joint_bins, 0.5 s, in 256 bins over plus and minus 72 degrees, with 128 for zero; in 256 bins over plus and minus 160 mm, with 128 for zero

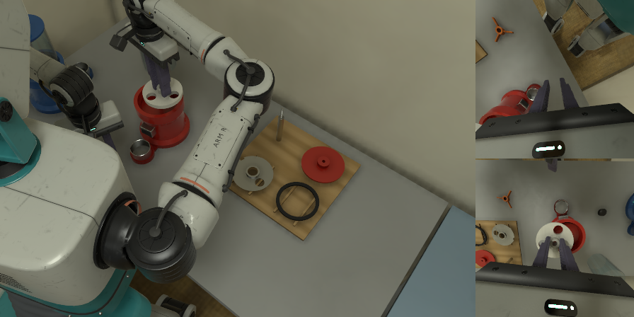R joints 95 9 -84 75 -87 98 -86, 490 -5 209, -1 -1 -100, 46 89 -1, 24. L joints 93 26 -96 128 -91 85 -29, 294 62 129, 0 0 -100, -75 67 0, 28. Torso joints 358. Base. Camera -147 -428 996, 53 19 -83, 33 -94 0

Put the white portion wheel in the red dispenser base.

125 115 125 107 124 123 130 0 129 116 130 127 130 129 138 55 128 128 128 128
